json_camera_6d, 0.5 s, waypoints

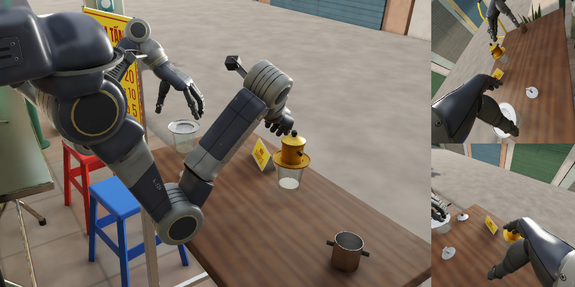R 94 -23 935, -32 64 70, 68 -35 64, 96, tips 15 -12 123, 21 105 125, 4 106 125, -13 107 122, -28 104 102. L -105 -87 1112, 0 88 48, -95 -15 26, 96, tips 15 12 123, 21 -106 124, 4 -106 125, -13 -107 122, -28 -104 102. Base. Camera 1437, 0 -88 -48
{"right": {"position": [0.094, -0.023, 0.935], "rotation": [-0.656, -0.683, 0.322, 0.682, -0.352, 0.641], "gripper": 0.096, "thumb": [0.015, -0.012, 0.123], "index": [0.021, 0.105, 0.125], "middle": [0.004, 0.106, 0.125], "ring": [-0.013, 0.107, 0.122], "little": [-0.028, 0.104, 0.102]}, "left": {"position": [-0.105, -0.087, 1.112], "rotation": [-0.299, 0.457, -0.838, -0.954, -0.145, 0.261], "gripper": 0.096, "thumb": [0.015, 0.012, 0.123], "index": [0.021, -0.106, 0.124], "middle": [0.004, -0.106, 0.125], "ring": [-0.013, -0.107, 0.122], "little": [-0.028, -0.104, 0.102]}, "base": [0.000, 0.000, 0.000]}

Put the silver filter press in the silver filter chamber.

{"right": {"position": [0.205, 0.054, 0.816], "rotation": [-0.453, -0.877, 0.158, 0.776, -0.301, 0.555], "gripper": 0.096, "thumb": [0.015, -0.012, 0.123], "index": [0.021, 0.107, 0.124], "middle": [0.004, 0.106, 0.125], "ring": [-0.013, 0.107, 0.122], "little": [-0.028, 0.104, 0.102]}, "left": {"position": [-0.079, 0.001, 1.082], "rotation": [-0.689, 0.344, -0.638, -0.724, -0.330, 0.605], "gripper": 0.096, "thumb": [0.015, 0.012, 0.123], "index": [0.021, -0.106, 0.124], "middle": [0.004, -0.106, 0.125], "ring": [-0.013, -0.107, 0.122], "little": [-0.028, -0.104, 0.102]}, "base": [0.000, 0.000, 0.000]}
